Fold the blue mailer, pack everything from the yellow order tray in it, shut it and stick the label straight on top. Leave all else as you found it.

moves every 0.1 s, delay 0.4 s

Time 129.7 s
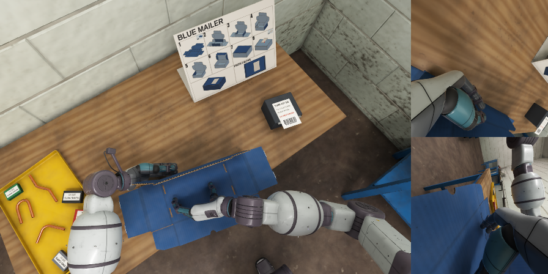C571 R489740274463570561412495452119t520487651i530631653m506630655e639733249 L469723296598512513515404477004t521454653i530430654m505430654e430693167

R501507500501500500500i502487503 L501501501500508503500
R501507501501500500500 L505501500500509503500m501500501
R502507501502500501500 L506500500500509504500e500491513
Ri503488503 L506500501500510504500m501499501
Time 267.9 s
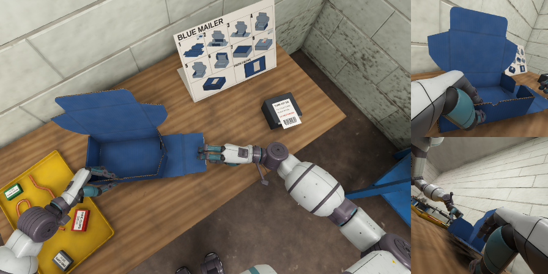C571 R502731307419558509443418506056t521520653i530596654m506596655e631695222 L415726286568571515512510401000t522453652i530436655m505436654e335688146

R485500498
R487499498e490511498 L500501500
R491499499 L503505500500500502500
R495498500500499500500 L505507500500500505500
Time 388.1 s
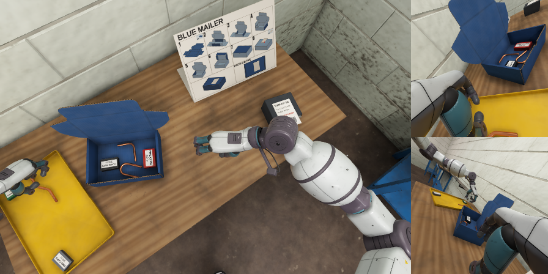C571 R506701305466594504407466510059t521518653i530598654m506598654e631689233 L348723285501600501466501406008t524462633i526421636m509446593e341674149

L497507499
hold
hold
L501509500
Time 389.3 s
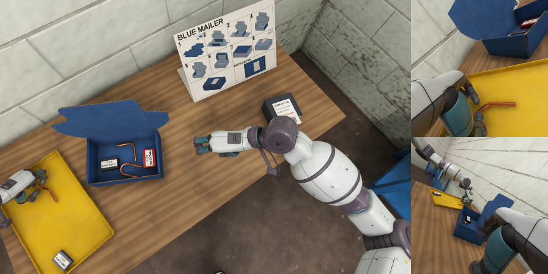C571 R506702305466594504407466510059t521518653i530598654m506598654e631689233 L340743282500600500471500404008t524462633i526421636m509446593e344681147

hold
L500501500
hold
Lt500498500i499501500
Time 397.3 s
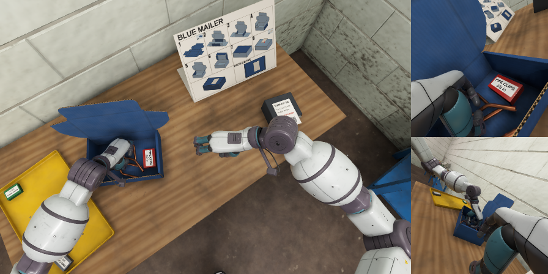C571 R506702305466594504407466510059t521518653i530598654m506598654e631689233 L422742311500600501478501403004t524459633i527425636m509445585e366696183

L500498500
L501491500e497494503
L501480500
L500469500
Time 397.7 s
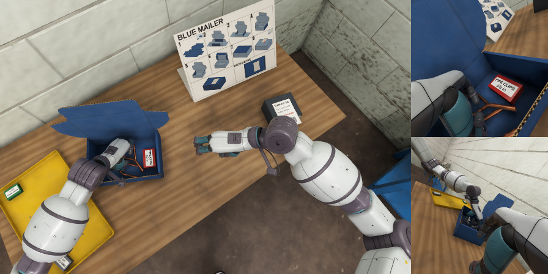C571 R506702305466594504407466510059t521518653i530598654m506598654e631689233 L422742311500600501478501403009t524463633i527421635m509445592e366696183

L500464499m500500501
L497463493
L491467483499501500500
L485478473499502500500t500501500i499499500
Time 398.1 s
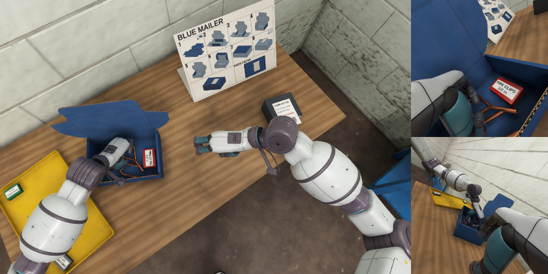C571 R506702305466594504407466510059t521518653i530598654m506598654e631689233 L423737311500600501478501403009t524463633i527421635m509445592e365694184

L480489467500504500500e477489470
L480499463499505499500t500503500i499497500
L480501461499506499500
L481502461499506500500t500503500i500497500
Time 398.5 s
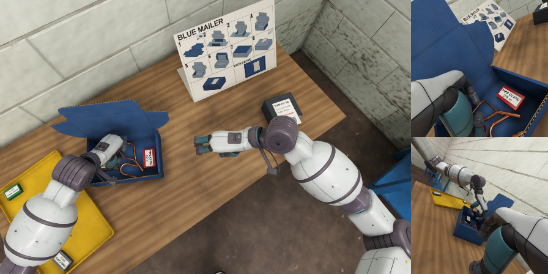C571 R506702305466594504407466510059t521518653i530598654m506598654e631689233 L421722308500600501477501403009t524463633i527421635m509445593e361689183

L481501462500506500500i500498500
L482502462499506499500t500503500i500497500
L481501462499505499500
L480501462499505500500t500503500i499497500
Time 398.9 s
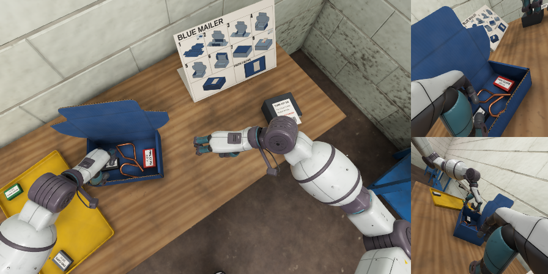C571 R506702305466594504407465510059t521518653i530598654m506598654e631689233 L413720292500600501471501404012t524465633i526419635m509445593e352685168

L479501462499506500500
L479502461499506499500t500503500i499497500e487477458
L479501461499505499500i500498500
L479501462499505500500t500503500i500497500
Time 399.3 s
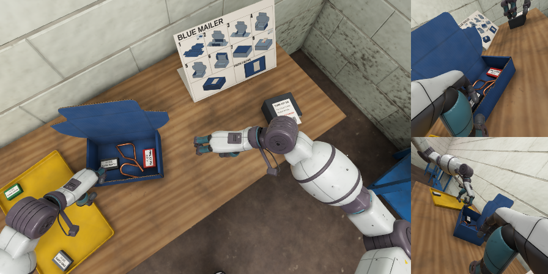C571 R506702305466594504407465510059t521518653i530598654m506598654e631689233 L405720276500600501463501407017t524468633i526416635m509445593e344681151

L480502462500506500500t500503500
L480502462500506499500t500503500i499497500
L480502461499505499500t500503500
L479502462499505500500t500503500i499498500
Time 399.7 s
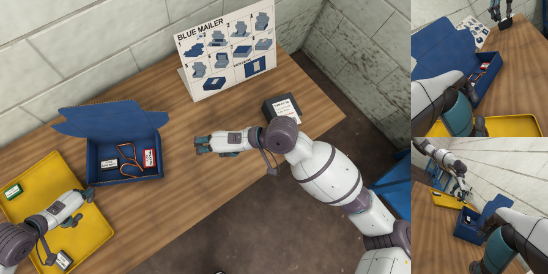C571 R506701305466594504407465510059t521518653i530598654m506598654e631689233 L394720257500600501455500411022t524471633i525412635m509445593e338669128

L479502462499506500500i500498500
L480503462499505499500t500503502i499498502
L480505462499505499500t500502502
L482510466500504500500i500499501
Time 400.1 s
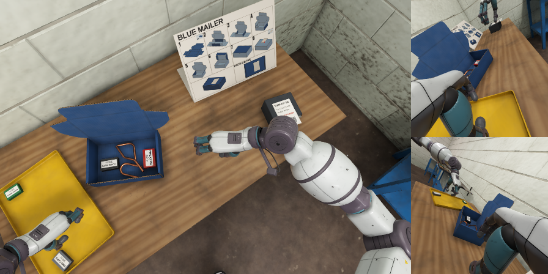C571 R506702305466594504407465510059t521518653i530598654m506598654e631689233 L386721241500600501447501415027t524474633i525409635m509445593e336656110

L486517473500502500500
L491518482
hold
L499502499
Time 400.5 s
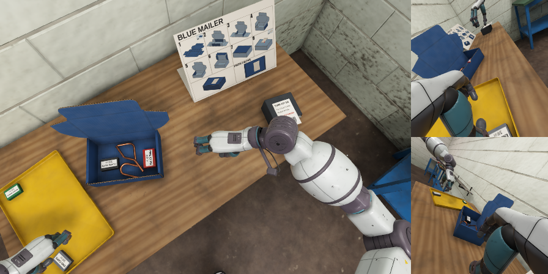C571 R506702305466594504407465510059t521518653i530598654m506598654e631689233 L378722226500600501441500419030t524477635i524407637m509445593e336644099

hold
hold
Lt500501501i500498502
Lt501506509i500491511m499499514
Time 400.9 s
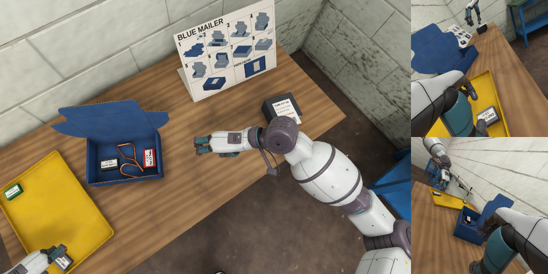C571 R506702305466594504407466510059t521518653i530598654m506598654e631689233 L374728218500600501440501420031t524477635i524407637m509445593e337637094

Lt501519517i502478517m498486539
Lt500529516i503470514m497450557
Lt501528508i506476506m498434547
Lt497518500i504490500m499446521
Li503496499m500471502
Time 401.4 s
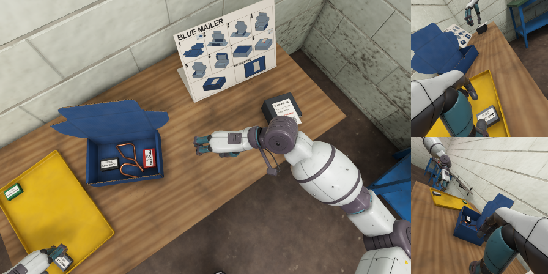C571 R506702305466594504407466510059t521518653i530598654m506598654e631689233 L374728218500600501440500420034t524479638i524403641m509446596e337637094

Lt497504499m500485499
hold
hold
L500503500t500490501i500506501m500508500
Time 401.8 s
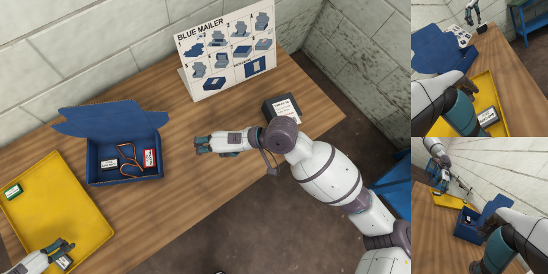C571 R506702305466594504407466510059t521518653i530598654m506598654e631689233 L374728218500600501440500420113t524511652i529373654m506382655e337638094

L500506500t500488502i500510501m500512500
L501508500t500488501i500512501m500512500
L501508500t500491500i500510500m500509500
L500509499t500491500i500510500m500509500
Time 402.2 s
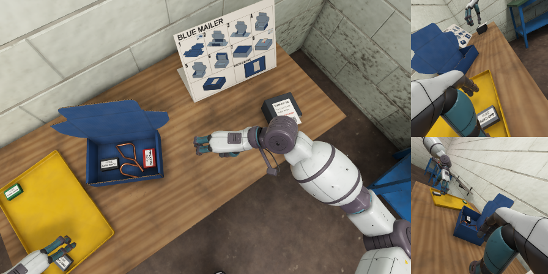C571 R506702305466594504407466510059t521518653i530598654m506598654e631689233 L374728218500600501440500420119t521514652i530370654m506371655e337638094

L499509499t500490500i500510500m500510500
L499510500t500489500i500511500m500511500
L499510500t500489500i500511500m500511500
L500510500t500490500i500511500m500512500
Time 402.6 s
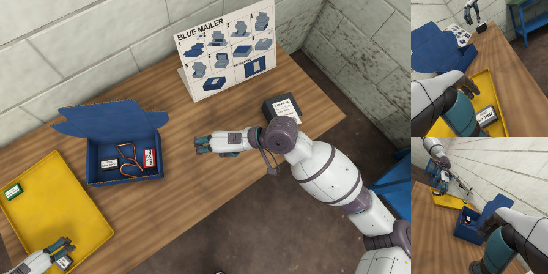C571 R506702305466594504407466510059t521518653i530598654m506598654e631689233 L374731218500600501440500420096t522500653i530383655m506384654e337639094

L501509500t500491500i500504500m500505500
L501508499t500498500i500505500m500504500
L500506499t500498500m500502500
L499503500i500502500m500501500
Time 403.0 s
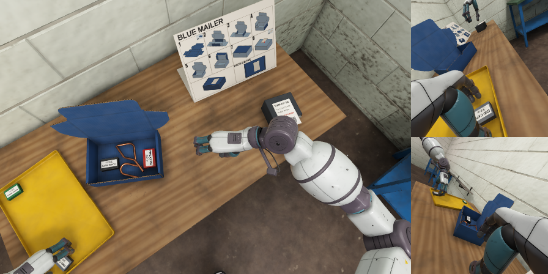C571 R506702305466594504407466510059t521518653i530598654m506598654e631689233 L374735218500600500440500420071t522488653i530397655m506397655e337641095

L499501500t500491499i500506499m500504499
Lt500498500i500501500m500501500
hold
Lt500501500i500501500m500501500
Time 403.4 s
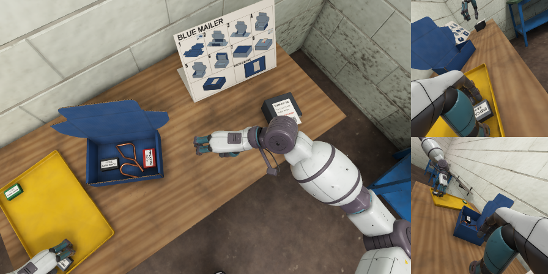C571 R506702305466594504407466510059t521518653i530598654m506598654e631689233 L374738218500600501440500420057t522481653i530404655m506404655e337643095

Lt500496500i500505500m500505500
hold
Li500505500m500505500
Lt500496500i500505500m500505500
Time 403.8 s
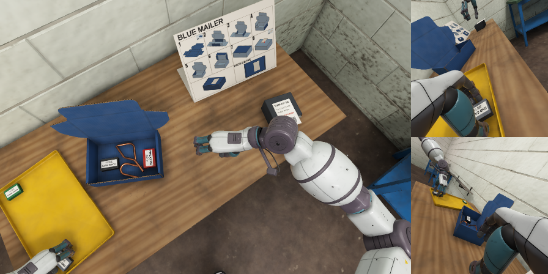C571 R506702305466594504407466510059t521518653i530598654m506598654e631689233 L374739218500600501440500420052t522478653i530406655m506406654e337643095

Lt500496500i500505500m500505500
Li500505500m500505500
Lt499500500i500501500m499500500
Lt500495499i500503499m500501499
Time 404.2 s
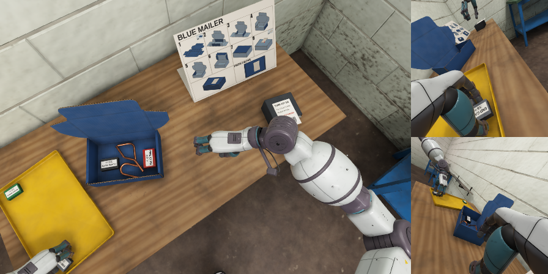C571 R506702305466594504407466510059t521518653i530598654m506598654e631689233 L374739218500600500440500420041t522474653i530413655m506412654e337643095

Lt500489498i500506498m500502499
Lt501485497i500508498m501504499
Li500508498m500504499
Lt501486497i500509498m500505499
L500499500
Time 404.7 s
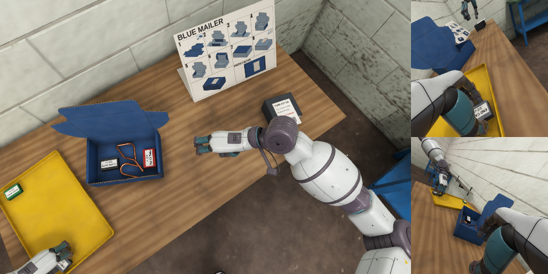C571 R506702305466594504407466510059t521518653i530598654m506598654e631689233 L374739218500600501440500420037t522472653i530415655m506414654e337643095

L501492500
L501483501
L501475502
L503470504
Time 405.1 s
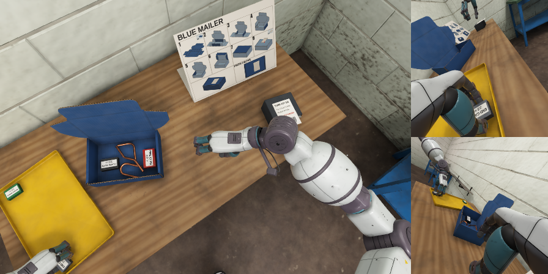C571 R506702305466594504407466510059t521518653i530598654m506598654e631689233 L374739218500600501440500420035t522471653i530416654m506415654e337643095

L505465511499498500500
L506462518500495500500
L508465523500493500500
L509472526500492500500e497513516
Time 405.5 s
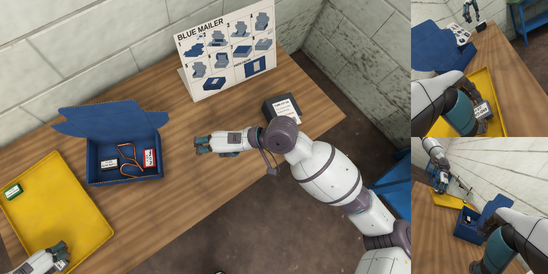C571 R506702305466594504407466510059t521518653i530598654m506598654e631689233 L374731218500600501440500420035t522471653i530416654m506415654e337639094

L512485533500491499500
L514496539500490500500
L515501543500489500500
L514499544501488500500
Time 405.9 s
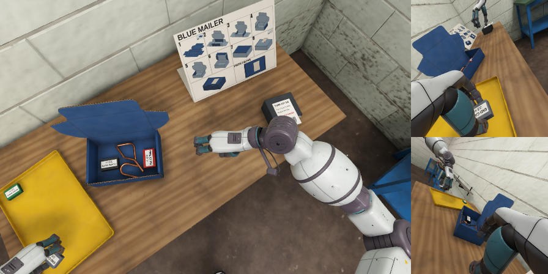C571 R506702305466594504407466510059t521518653i530598654m506598654e631689233 L377717225500600500445500416035t522471653i530416654m506415654e336640097

L514499543501488500500e502532543
L515499542501488501500
L516499541501489501500
L515499541501489501500
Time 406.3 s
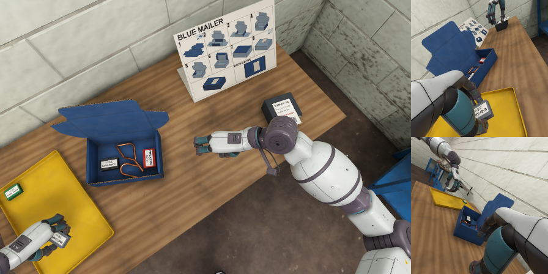C571 R506702305466594504407466510059t521518653i530598654m506598654e631689233 L382713240500600500458500409035t522471653i530416654m506415654e335654110

L515501540500488501500
L516501540500488501500
L516501541501489501500
L516502542501489501500
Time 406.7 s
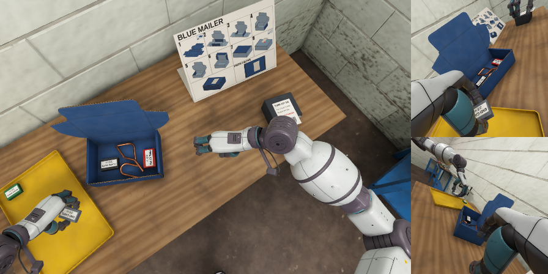C571 R506701305466594504407466510059t521518653i530598654m506598654e631689233 L389712261501600500477500403035t522471653i530416654m506415654e338670134

L515501542501488501500
L516501542500489501500e519512546
L515502541500489501500
L514506538501490501500
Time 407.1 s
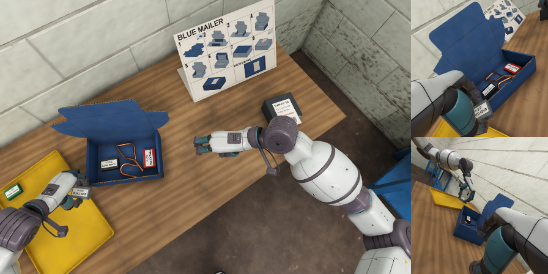C571 R506702305466594504407466510059t521518653i530598654m506598654e631689233 L395712276500600500492500400035t522471653i530416654m506415654e343678149

L511518530
L507528522
L503533511500500500500
L501534503
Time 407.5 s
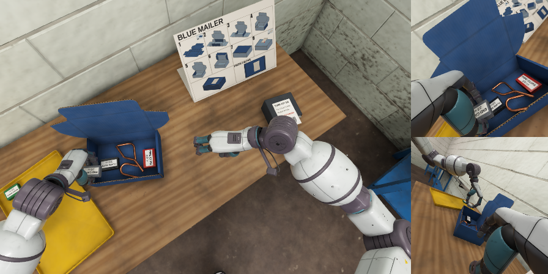C571 R506701305466594504407466510059t521518653i530598654m506598654e631689233 L402712294500600499509499400035t522471653i530416654m506415654e351684169

L500529499
L501523499e502507494
L501517499
L500514500
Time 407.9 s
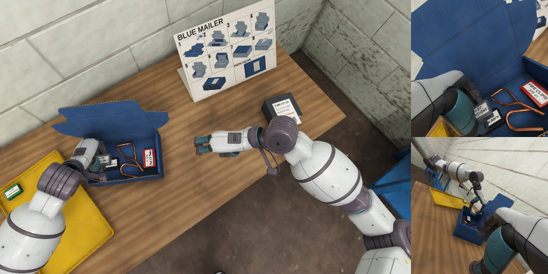C571 R506702305466594504407466510059t521518653i530598654m506598654e631689233 L405722305500600500514499401035t522471653i530416654m506415654e358689177

L500509500
hold
hold
Lt502490498i499507499m500504499
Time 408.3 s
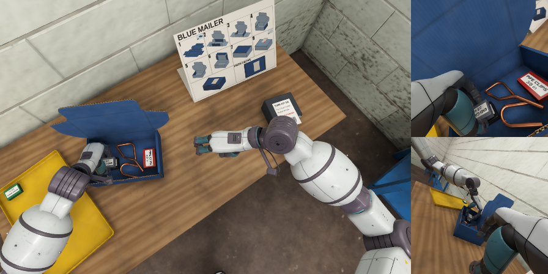C571 R506701305466594504407466510059t521518653i530598654m506598654e631689233 L406732304500600500514500401035t522471653i530416654m506415654e359692175

Lt501497500i500502500m500501500
Lt500501500i500499500m500499500
hold
Li500499500m500499500
Lt500501500i500499500m500499500
Lt500503500i500497500m500497500
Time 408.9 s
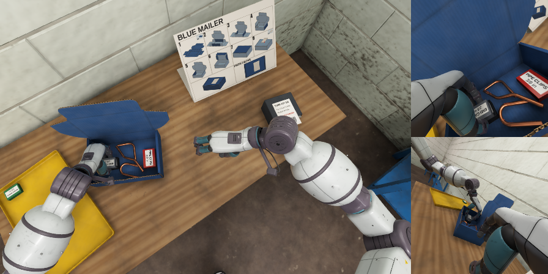C571 R506702305466594504407466510059t521518653i530598654m506598654e631689233 L406734304500600500514500401037t522472653i530415655m506414654e360693175

Lt500507500i500491500m500492500
Li500492500m500493500
Lt500503500i500495500
hold
hold
